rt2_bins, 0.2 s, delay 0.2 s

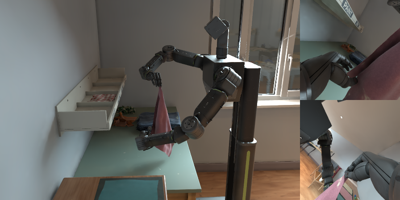R 411 12 469, -28 71 -64, -24 60 77, 0, tips 11 34 105, 16 39 104, 3 40 106, -11 38 102, -23 40 92. L 470 38 167, -68 -67 -31, -70 71 0, 28, tips 13 -19 104, 18 -59 105, 3 -60 105, -11 -60 102, -24 -62 92. Base. Camera 506 1512 867, -2 -95 -31, -100 3 -2

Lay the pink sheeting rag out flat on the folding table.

0 128 128 128 128 128 128 255 128 128 128 128 128 128 128 128 128 128 128 128 128 128 128 128 128 130 128 128 128 192 128 125 128 128 132 128 128 132 128 128 132 128 128 132 128 128 128 128
